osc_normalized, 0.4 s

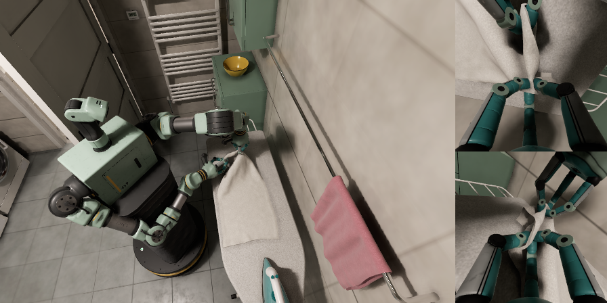R 282 404 966, 19 96 -20, 98 -20 0, 1, tips 0 -8 144, 7 6 143, -7 6 143. L 317 492 990, 0 0 -100, -100 -2 0, 5, tips 0 10 146, 7 -3 145, -9 -9 141. Camera 746 -144 2005, -38 47 -80, 81 58 -4

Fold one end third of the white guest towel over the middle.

[0.007, -0.037, 0.003, 0.000, 0.000, 0.000, 0.77, 0.000, 0.000, 0.000, 0.000, 0.000, 0.000, 0.000, 0.000, 0.000, -0.018, -0.037, -0.017, 0.000, 0.000, 0.000, 0.76, 0.000, 0.000, 0.000, 0.000, 0.000, 0.000, 0.000, 0.000, 0.000]
